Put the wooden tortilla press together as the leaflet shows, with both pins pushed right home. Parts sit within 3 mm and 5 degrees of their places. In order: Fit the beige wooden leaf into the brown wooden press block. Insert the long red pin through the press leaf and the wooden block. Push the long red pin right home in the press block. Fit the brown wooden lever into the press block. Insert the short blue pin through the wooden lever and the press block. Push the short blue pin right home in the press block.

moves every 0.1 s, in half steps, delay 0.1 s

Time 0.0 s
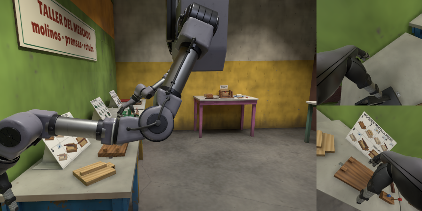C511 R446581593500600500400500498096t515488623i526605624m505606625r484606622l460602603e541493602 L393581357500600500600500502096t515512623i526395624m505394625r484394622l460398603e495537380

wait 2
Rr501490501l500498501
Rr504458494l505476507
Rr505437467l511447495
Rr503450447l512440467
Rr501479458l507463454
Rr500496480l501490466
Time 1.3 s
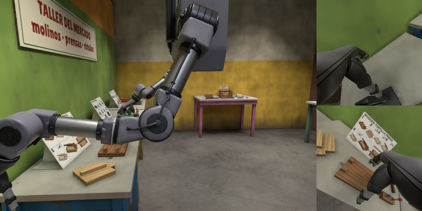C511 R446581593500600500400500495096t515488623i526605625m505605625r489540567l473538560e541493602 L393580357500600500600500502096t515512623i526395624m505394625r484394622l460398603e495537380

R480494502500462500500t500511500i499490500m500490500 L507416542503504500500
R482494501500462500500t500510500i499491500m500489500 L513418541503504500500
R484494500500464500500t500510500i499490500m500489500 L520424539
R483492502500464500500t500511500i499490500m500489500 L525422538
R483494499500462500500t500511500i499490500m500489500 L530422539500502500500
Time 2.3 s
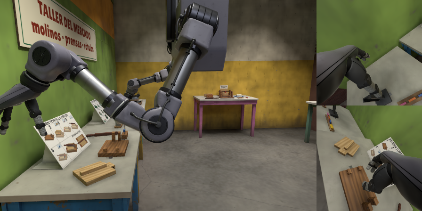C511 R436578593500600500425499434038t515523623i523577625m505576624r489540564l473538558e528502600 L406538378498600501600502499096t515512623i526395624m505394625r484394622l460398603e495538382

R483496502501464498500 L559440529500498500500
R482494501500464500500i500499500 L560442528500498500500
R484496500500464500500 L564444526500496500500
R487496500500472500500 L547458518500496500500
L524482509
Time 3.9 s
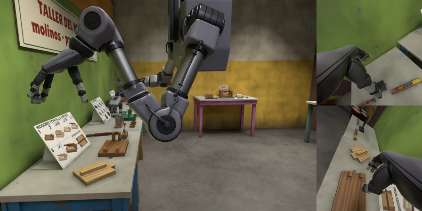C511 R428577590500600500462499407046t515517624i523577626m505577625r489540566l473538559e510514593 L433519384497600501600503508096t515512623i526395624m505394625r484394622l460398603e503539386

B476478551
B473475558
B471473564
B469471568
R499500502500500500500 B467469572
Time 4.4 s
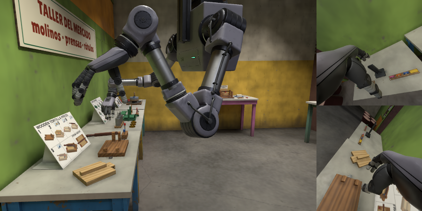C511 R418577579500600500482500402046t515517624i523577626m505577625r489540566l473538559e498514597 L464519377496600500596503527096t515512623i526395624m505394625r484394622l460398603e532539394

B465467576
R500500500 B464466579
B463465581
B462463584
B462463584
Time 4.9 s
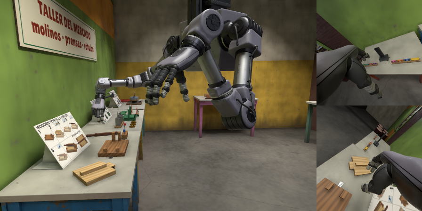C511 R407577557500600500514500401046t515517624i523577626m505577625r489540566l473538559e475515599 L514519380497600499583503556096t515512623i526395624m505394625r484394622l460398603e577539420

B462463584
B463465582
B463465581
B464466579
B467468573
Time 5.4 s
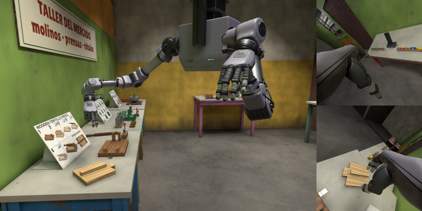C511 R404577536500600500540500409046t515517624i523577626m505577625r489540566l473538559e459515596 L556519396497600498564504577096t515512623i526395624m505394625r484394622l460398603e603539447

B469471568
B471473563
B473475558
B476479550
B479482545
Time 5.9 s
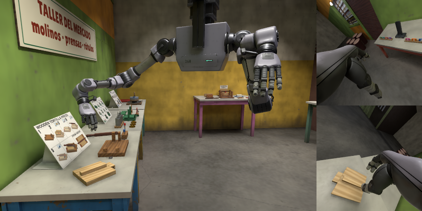C511 R406577517500600500562500421046t515517624i523577626m505577625r489540566l473538559e445515589 L588519419498600497543503590096t515512623i526395624m505394625r484394622l460398603e620539481

B483485537
B486488529
B490491521
L500500500 B494495513
hold
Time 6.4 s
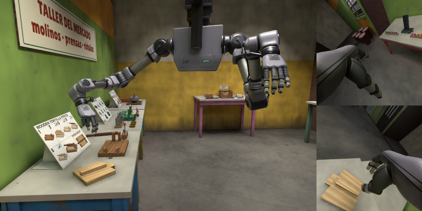C511 R409577508500600500571500430046t515517624i523577626m505577625r489540566l473538559e438514584 L602519434498600497531503595096t515512623i526395624m505394625r484394622l460398603e626539499

hold
hold
hold
hold
hold
R500506500e500506500 L500506500e500506500
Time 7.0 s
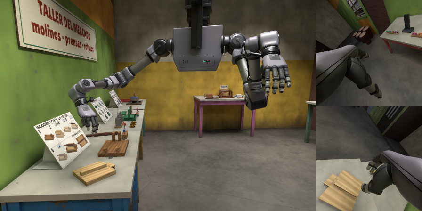C511 R409577507500600500572500431046t515517624i523577626m505577625r489540566l473538559e438514584 L603519435498600497530503595096t515512623i526395624m505394625r484394622l460398603e626539500

R500518500e500518500 L500518500e500518500
R500530500e500530500 L500530500e500530500
R500538500e500538500 L500538500e500538500
R500546500e501544498 L500546500e502544504
R500554500e504550495 L500554500e502548510
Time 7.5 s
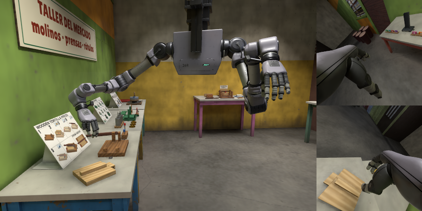C511 R409584507500600500572500431046t515517624i523577626m505577625r489540566l473538559e438520584 L603526435498600497530503595096t515512623i526395624m505394625r484394622l460398603e626545501

R500546500e503544497 L500548500e501544506
R500540500e500540500 L500542500e500540500
R500540500e499540502 L500540500e501540498
R500544500e500544500 L500542500e500542500
R500542500e500542500 L500542500e500542500
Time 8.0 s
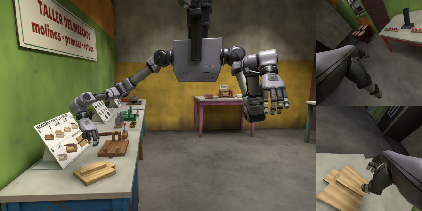C511 R409597507500600500572500431046t515517624i523577626m505577625r489540566l473538559e438532583 L603539435498600497530503595096t515512623i526395624m505394625r484394622l460398603e626557502

R500542500e500542500 L500542500e500542500
R500540500e499542502 L500540500e501542498
R500540500e500540500 L500538500e500540497
R498540499e500540500 L500540500e500540500
R500542500e500542500 L500544500e500542500
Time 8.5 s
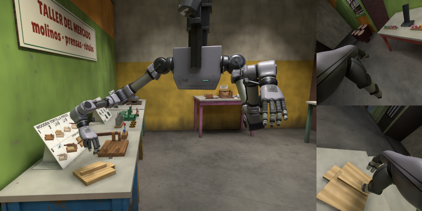C511 R409608507500600500572500431046t515517624i523577626m505577625r489540566l473538559e438543583 L603550435498600497530503595096t515512623i526395624m505394625r484394622l460398603e626568502

R500542500e500542500 L500544500e500544500
R500542500e500542500 L500542500e500542500
R500540500e500540500 L500538500e501540498
R500540500e500540500 L500538500e500540500
R501538498e499540502 L500538500e498540499
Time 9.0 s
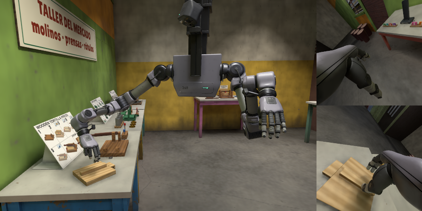C511 R409619507500600500572500431046t515517624i523577626m505577625r489540566l473538559e438555583 L603561435498600497530503595096t515512623i526395624m505394625r484394622l460398603e626579502

R500532500e496536505 L500534500e498538493
R500520500e495526506 L500522500e499528489
R500510500
hold
hold
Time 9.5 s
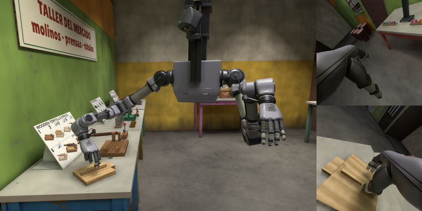C511 R409625507500600500572500431046t515517624i523577626m505577625r489540566l473538559e437562584 L603567435498600497530503595096t515512623i526395624m505394625r484394622l460398603e626587500

hold
hold
R498516506500502500500i500499500m500499500
R498530512500506500500
R501536511t500511499i500494499m500495499r500500499l500500499
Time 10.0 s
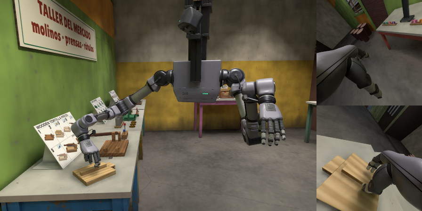C511 R409627507500600500571500430045t515517624i523577626m505577625r489540566l473538559e438563584 L603567435498600497530503595096t515512623i526395624m505394625r484394622l460398603e626587500

R501532506t500501500i500498500m500499500r500500499l500500501
R501518498t500502500i500498500m500499500r500501500l500500501
R501506498t500498501m500500501r500500501
Rm500499500
Ri500499500l500500499
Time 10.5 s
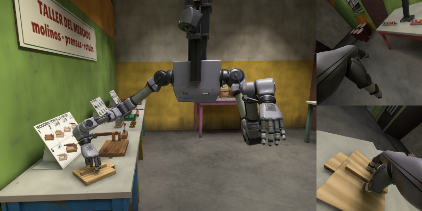C511 R409632508500600500570499429039t515520624i523574625m505574625r489540566l473538560e440566584 L603567435498600497530503595096t515512623i526395624m505394625r484394622l460398603e626587500

Rt500504500i500495500m500495500
Rt500507500i499492500m500492500
Rt500510500i499490500m500490500
Rt500511500i499489500m500490500
Rt500502500i499495500m500495500
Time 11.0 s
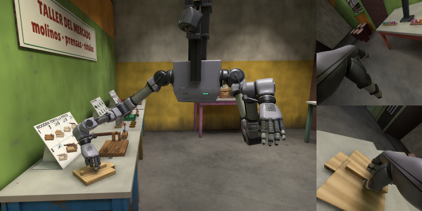C511 R409632508500600500570500429023t515527625i522565626m505565626r489540566l473538559e440565584 L603567435498600497530503595096t515512623i526395624m505394625r484394622l460398603e626587500

Rt501509497i500496498m500496498r500500499
Rt503527490i499488495m500489494r500500497l500500498
Rt505542480i498480492m500482490
Rt506543477i498478490m500480489r500500497l500500497
Rt506544477i498476490m500478489r500500497
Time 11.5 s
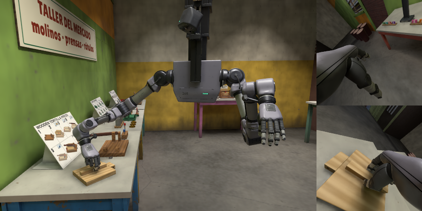C511 R409632509500600500570500429020t515529624i522564625m505564625r489540564l473538557e440566584 L603567435498600497530503595096t515512623i526395624m505394625r484394622l460398603e626587500

Rr500500497l500500498
Rr500500497l500500498
Rr500500497l500500498
hold
R500494497500502500500r500501498l500501498
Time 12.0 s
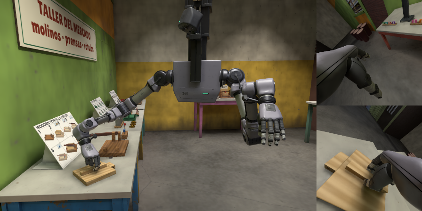C511 R409632509500600500570500429019t515529624i522564625m505564625r489540559l473538554e440565584 L603567435498600497530503595096t515512623i526395624m505394625r484394622l460398603e626587500

R501468493500508500500
R503442487500516500500
R508438481497528500500r500501498l500501498
R513450477497536500500
R516460474496538499500
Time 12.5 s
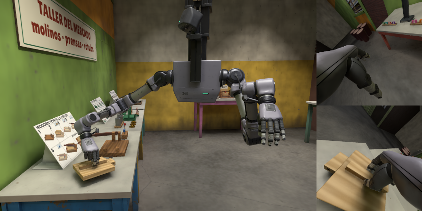C511 R410622505500600499558499419019t514530624i522564625m505564625r488542556l472539552e436560590 L602567435498600497530503595096t515512623i526395624m505394625r484394622l460398603e626587500

R514466473496538499500
R511466473496538499500
R513466474496538499500
R514464473496538499500
R514464473496538499500
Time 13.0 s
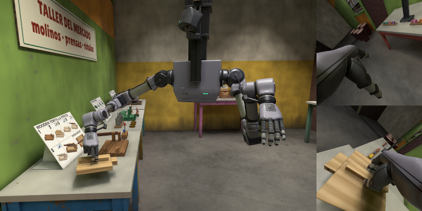C511 R414614499500600496526497404019t514530624i522564625m505564625r488542556l472539551e434552598 L603567435498600497530503595096t515512623i526395624m505394625r484394622l460398603e626587500

R514464473496538499500
R514464473496538499500
R516466474496538499500
R514466473496538499500
R513466474496538499500t508543477r500501500l500501500
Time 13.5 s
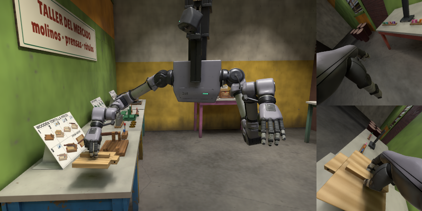C511 R418605492498600493491493401019t514530624i522564625m505564625r488542556l472539551e436554599 L603567435498600497530503595096t515512623i526395624m505394625r484394622l460398603e626587500

R510468475498536499500
R507478482498524499500
hold
hold
hold
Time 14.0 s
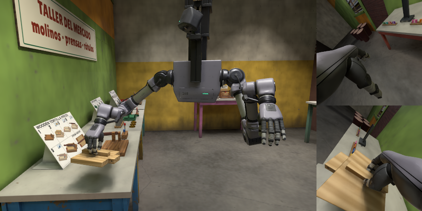C511 R420600487498600492470491405019t515530624i522564625m505564625r488543556l472540551e442565595 L603567435498600497530503595096t515512623i526395624m505394625r484394622l460398603e626587500

hold
hold
R500498500
R498498499
hold
hold
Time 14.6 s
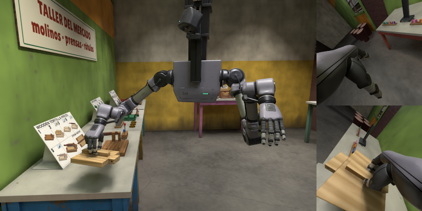C511 R420600487498600492471491405019t515530624i522564625m505564625r488543556l472540551e442565595 L603567435498600497530503595096t515512623i526395624m505394625r484394622l460398603e626587500

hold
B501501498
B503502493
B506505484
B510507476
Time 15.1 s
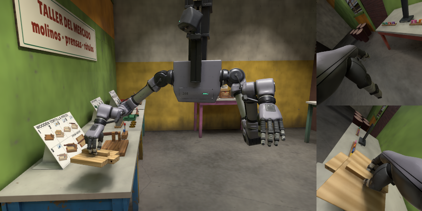C511 R419600488498600492469491405019t515530624i522564625m505564625r488543556l472540551e442566595 L601567433498600497531503595096t515512623i526395624m505394625r484394622l460398603e625587499

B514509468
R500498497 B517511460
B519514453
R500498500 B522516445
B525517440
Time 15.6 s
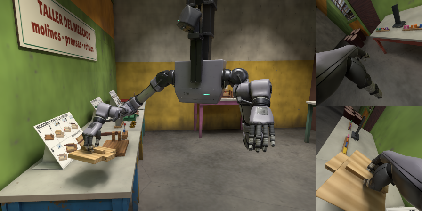C511 R412600500497600492456491411019t515530624i522564625m505564625r488543556l472540551e450566601 L584567420498600497545503589096t515512623i526395624m505394625r484394622l460398603e618587483

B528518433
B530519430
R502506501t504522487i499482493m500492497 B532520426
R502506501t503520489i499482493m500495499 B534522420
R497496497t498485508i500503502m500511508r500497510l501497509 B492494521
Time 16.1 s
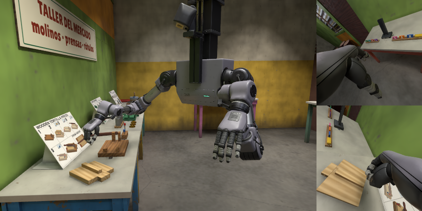C511 R403600523495600493435491425000t517551617i521556624m505546618r488543556l472540551e465566611 L549567401498600498566503575096t515512623i526395624m505394625r484394622l460398603e599587454

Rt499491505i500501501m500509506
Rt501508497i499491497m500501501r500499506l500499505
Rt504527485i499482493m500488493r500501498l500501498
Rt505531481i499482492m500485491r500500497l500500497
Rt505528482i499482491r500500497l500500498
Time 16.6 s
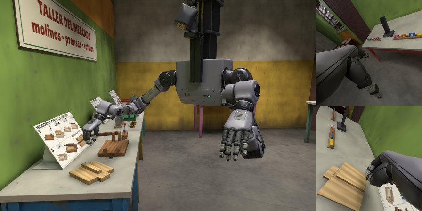C511 R404599515495600492440491421000t516548620i521555624m505550622r489541563l473538557e462565610 L558566404497600497561504579096t515512623i526394624m505394625r484394622l460398603e603587459

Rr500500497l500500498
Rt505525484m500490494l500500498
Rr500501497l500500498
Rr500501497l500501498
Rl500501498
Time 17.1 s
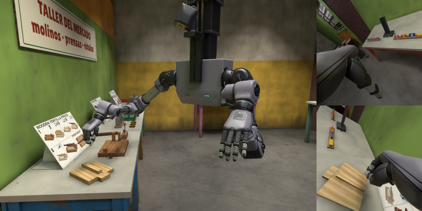C511 R405599516495600493440491421000t516550620i521555624m505549621r488541558l473538554e462565610 L558567404497600498561503579096t515512623i526394624m505394625r484394622l460398603e603587458

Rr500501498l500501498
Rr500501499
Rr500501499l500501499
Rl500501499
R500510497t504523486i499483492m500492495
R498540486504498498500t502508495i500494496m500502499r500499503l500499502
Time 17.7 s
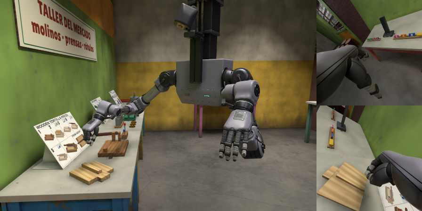C511 R405600516495600493440491421000t516550620i521555624m505549621r488543556l472540551e463567609 L558567404497600498561503579096t515512623i526394624m505394625r484394622l460398603e603587458

R499570476507498495500t500482504i501511501m500518504r500499506l501498506
R502582468507498495500t499467505i502517501m500527504r500498509l500499506
R501582473508498496500t499468505i502519502r500498507l500499505
R501578480508498496500i501512500l500499504
R500566487m500504500r500500502
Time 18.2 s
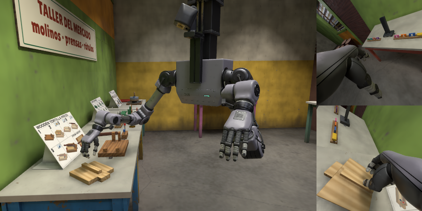C511 R405616511499600498441498419034t515523624i523572626m505573625r489540564l473538557e472582593 L558567404498600498561503579096t515512623i526394624m505394625r484394622l460398603e602587458

R499536494l500500501
Ri500501500
R499500502
hold
hold
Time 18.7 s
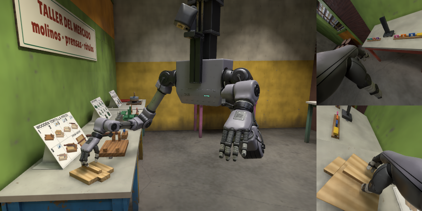C511 R405625509500600500441500419046t515516625i523577625m505577625r489540566l473537559e475586587 L558567404497600498561503579096t515512623i526394624m505394625r484394622l460398603e603587458

hold
R500498500
hold
hold
R502512501t500501500
R503526503t500504500i500496500m500496500
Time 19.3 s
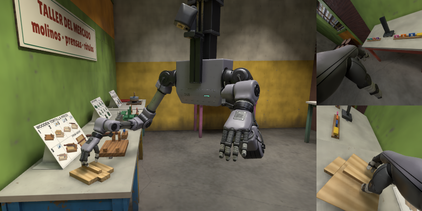C511 R405625509500600500441500419046t515516625i523577625m505577625r489540566l473538559e475586587 L558567404497600498561503579096t515512623i526394624m505394625r484394622l460398603e603587458

R504534501t501512498i500495499m500495499r500500499l500500499
R502530501500498500500t500501500i500499500m500499500r500499500l500500501
R500518500t500502500i500499500m500499500l500500501
Rt499496501i500500501m500500501
hold
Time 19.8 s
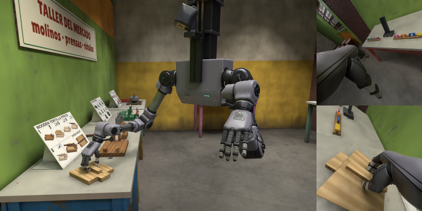C511 R405632510500600500442500419038t515521624i523574625m505574625r489540566l473537560e478587586 L558567404497600498561503579096t515512623i526394624m505394625r484394622l460398603e603587458

Rt500501500m500499500r500501500
Rt500505500i500496500m500496500
Rt500509500i499493500m500492500
Rt500511500i499490500m500490500
Rt500511500i499489500m500489500
Rt500500499i500498499m500498499
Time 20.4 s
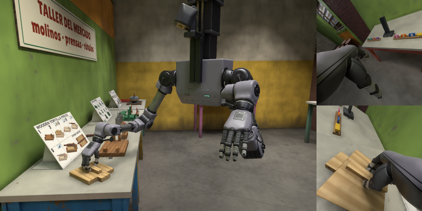C511 R405632510500600500442500419023t515529625i522567626m505566626r489540566l473538560e478587586 L558567404497600498561503579096t515512623i526394624m505394625r484394622l460398603e603587458

Rt502517494i499491497m500492496r500500498l500500498
Rt504533485i499484493m500485491r500500497
Rt506543477i498477491m500478489r500500497l500500497
Rt506542478r500500497
Ri498477491r500500497l500500498
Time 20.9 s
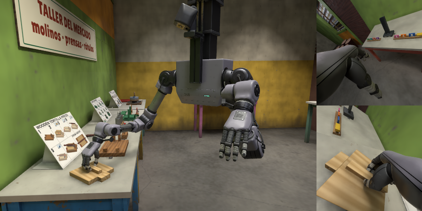C511 R405632510500600500442500419020t515531624i522565625m505565625r489540563l473538558e478587586 L558567404497600498561503579096t515512623i526394624m505394625r484394622l460398603e603587458

Rr500500497l500500498
Rr500500497l500500498
R500494500
R500466500500502500500r500501497l500501498
R498432496500504500500
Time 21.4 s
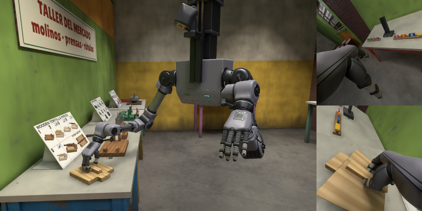C511 R405632510500600500442500419019t515531624i522565625m505565625r489540559l473538555e478587586 L558567404497600498561503579096t515512623i526394624m505394625r484394622l460398603e603587458

R495402493497508503500
R498390493495510503500r500501499l500501498
R499384494495512503500
R498394493497512503500
R497430495499508502500
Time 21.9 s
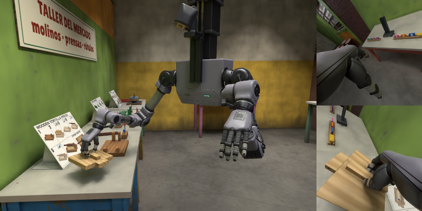C511 R406608509498600497436496423019t514531624i522565625m505565625r488542556l472539552e471582590 L558567405497600498561503579096t515512623i526394624m505394625r484394622l460398603e603587458

R497472497r500501499l500501499
hold
hold
hold
hold
hold
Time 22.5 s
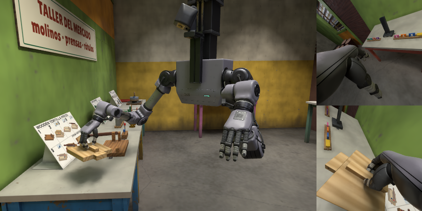C511 R405600508497600497433496426019t514531624i522565625m505565625r488543555l472540551e468580590 L558567404497600498561503579096t515512623i526394624m505394625r484394622l460398603e603587458

R498498499
hold
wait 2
B500501497
R498496499 B502502489
B504505477
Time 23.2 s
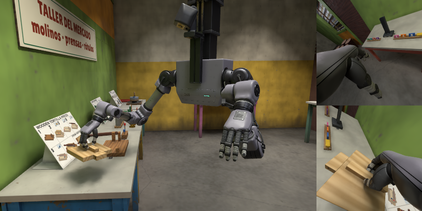C511 R405600509497600497433496426019t514531624i522565625m505565625r488543555l472540551e469580590 L558567404497600498562503579096t515512623i526394624m505394625r484394622l460398603e602587457

B506507465
B508510453
B510512443
B511514434
B512515429
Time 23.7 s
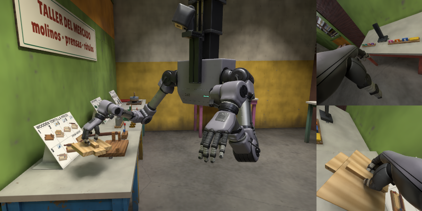C511 R403600529497600497422496438019t514531624i522565625m505565625r488543555l472540551e480580601 L536567402497600498574503568096t515512623i526394624m505394625r484394622l460398603e587587446

B513515425
B514515424
B514516422
B513516425
B513515428
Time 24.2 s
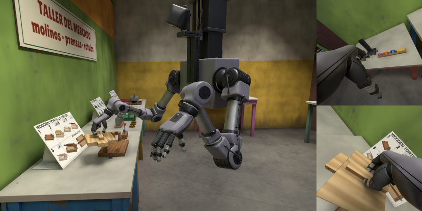C511 R406600562496600498409495460019t514531624i522565625m505565625r488543555l472540551e497580611 L503567404497600499588503547096t515512623i526394624m505394625r484394622l460398603e565587435

B512513435
B510512441
B508510449
B506508460
B505506473
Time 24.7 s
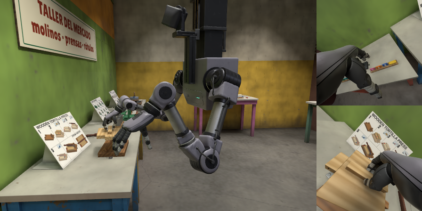C511 R416600591496600499402496483019t514531624i522565625m505565625r488543555l472540551e516580616 L473567415497600500597503525096t515512623i526394624m505394625r484394622l460398603e541587430

B503504484
hold
Rt508541478i498476491
hold
hold
